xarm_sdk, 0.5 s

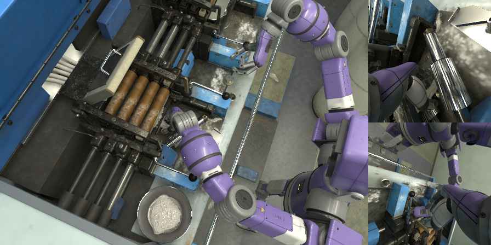R 450 -208 279, 76 30 -57, -55 76 -34, 23, tips 15 28 125, 24 66 126, 6 66 126, -10 40 66. L 618 12 41, 54 33 -78, -3 93 37, 42, tips 15 -18 124, 24 -75 125, 6 -75 125, -10 -41 66. Base. Camera 385 346 1067, 16 -34 -93, -92 -40 -1
right.set_servo_cartesian([450.1, -207.9, 279.4, -149.2, 48.2, -120.1])
right.set_gripper_position(204)
right.move_thumb(14.7, 27.8, 124.5)
right.move_index(23.5, 65.8, 125.7)
right.move_middle(6.5, 65.9, 125.5)
right.move_ring(-9.9, 40.3, 65.8)
left.set_servo_cartesian([618.2, 12.1, 41.0, 154.5, 30.5, 168.0])
left.set_gripper_position(369)
left.move_thumb(15.1, -18.4, 124.2)
left.move_index(23.6, -75.4, 125.4)
left.move_middle(6.0, -74.9, 125.3)
left.move_ring(-10.3, -40.7, 66.3)
base.move(0.0, 0.0, 0.0)

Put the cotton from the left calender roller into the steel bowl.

right.set_servo_cartesian([450.4, -207.8, 279.2, -149.2, 48.2, -120.2])
right.set_gripper_position(201)
right.move_thumb(14.7, 27.7, 124.5)
right.move_index(23.5, 65.8, 125.9)
right.move_middle(6.5, 65.5, 125.7)
right.move_ring(-9.9, 40.3, 65.9)
left.set_servo_cartesian([618.4, 12.2, 41.0, 154.5, 30.5, 168.1])
left.set_gripper_position(233)
left.move_thumb(15.2, -24.7, 124.2)
left.move_index(23.6, -66.0, 125.4)
left.move_middle(6.0, -65.5, 125.3)
left.move_ring(-10.3, -40.8, 66.4)
